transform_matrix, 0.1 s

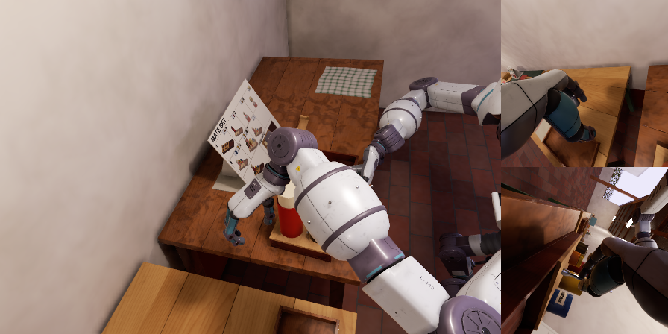R 623 16 111, 92 35 -20, -35 94 3, 3, tips 22 47 154, 30 71 154, 6 71 154. L 776 407 313, 0 0 -100, -70 -72 0, 64, tips 22 -16 153, 30 -100 155, 5 -100 155. Base. Camera 525 887 1027, 31 -66 -69, -94 -31 -13
right matrix: -0.193 -0.350 0.917 0.623 -0.045 0.936 0.348 0.016 -0.980 0.026 -0.196 0.111; gripper: 0.003; thumb: 0.022 0.047 0.154; index: 0.030 0.071 0.154; middle: 0.006 0.071 0.154
left matrix: 0.719 -0.695 -0.001 0.776 -0.695 -0.719 -0.003 0.407 0.001 0.003 -1.000 0.313; gripper: 0.064; thumb: 0.022 -0.016 0.153; index: 0.030 -0.100 0.155; middle: 0.005 -0.100 0.155
base: 0.000 0.000 0.000

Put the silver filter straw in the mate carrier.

right gripper: 0.004; thumb: 0.022 0.047 0.153; index: 0.030 0.072 0.155; middle: 0.006 0.072 0.155
left thumb: 0.021 -0.016 0.153; index: 0.030 -0.101 0.155; middle: 0.006 -0.100 0.155
